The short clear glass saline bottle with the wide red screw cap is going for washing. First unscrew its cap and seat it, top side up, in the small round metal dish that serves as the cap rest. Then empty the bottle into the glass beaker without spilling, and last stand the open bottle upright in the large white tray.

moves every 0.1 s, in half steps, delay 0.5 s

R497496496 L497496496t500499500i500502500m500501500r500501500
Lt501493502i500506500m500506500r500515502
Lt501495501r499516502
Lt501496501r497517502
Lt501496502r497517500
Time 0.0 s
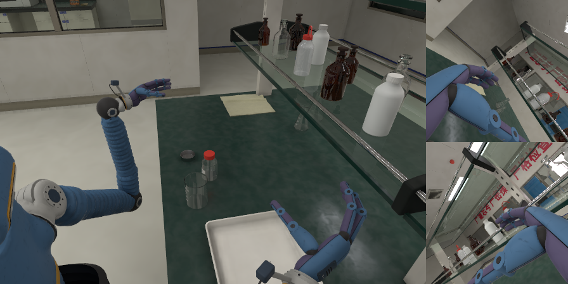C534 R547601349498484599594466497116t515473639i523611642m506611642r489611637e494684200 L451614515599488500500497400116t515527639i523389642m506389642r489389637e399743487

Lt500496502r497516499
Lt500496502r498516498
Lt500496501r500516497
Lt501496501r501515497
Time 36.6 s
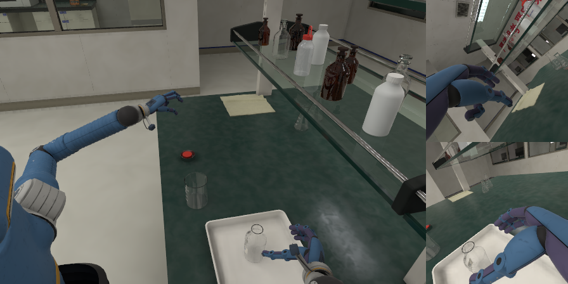C534 R547667372447553566578500563104t515482641i523601642m506602642r490602637e505666213 L454654541553565555455576453049t524461644i524397642m506396642r491477572e305693504

done
